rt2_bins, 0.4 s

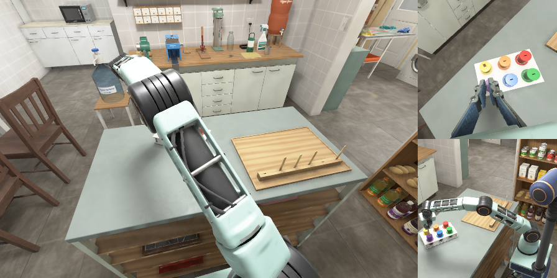R 729 177 182, 37 -25 -90, -55 -83 1, 9. Base. Camera 1 116 643, 72 -17 -67, -23 -97 0

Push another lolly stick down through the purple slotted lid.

0 128 128 91 128 128 128 255 128 128 128
